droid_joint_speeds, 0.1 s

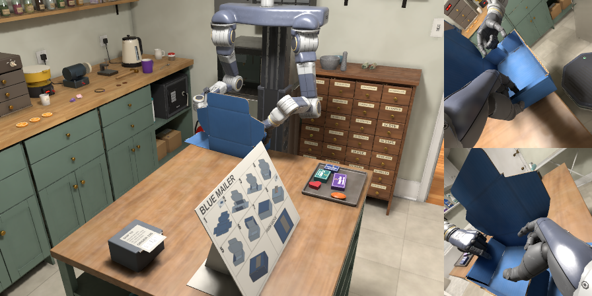R joints -8 -20 15 99 87 -57 -14, 377 -57 977, 2 96 -27, 100 -2 1, 51, tips 15 2 125, 16 92 126, 6 44 74, -10 41 66, -21 39 60. L joints 41 19 -40 92 51 -105 -82, 392 151 936, -1 0 -100, 8 100 0, 2, tips 16 -43 123, 15 -76 125, 7 -43 70, -10 -41 62, -21 -40 56. Torso joints 707. Base. Camera 1812 741 1685, -78 -44 -45, -48 88 -2

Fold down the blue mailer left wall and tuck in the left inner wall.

[-0.20, 0.08, -0.07, 0.47, -1.05, 0.04, 0.68, 0.47, 0.000, 0.000, 0.000, 0.000, 0.000, 0.000, 0.000, 0.000, 0.000, 0.000, 0.000, 0.000, 0.000, 0.000, 0.000, 0.00, -0.01, 0.00, 0.01, 0.00, 0.00, 0.00, 1.00, 0.001, -0.013, -0.003, 0.005, 0.021, -0.005, 0.000, 0.000, 0.000, 0.004, 0.000, -0.010, 0.000, 0.000, 0.000, 0.000, 0.000, 0.000, 0.00]
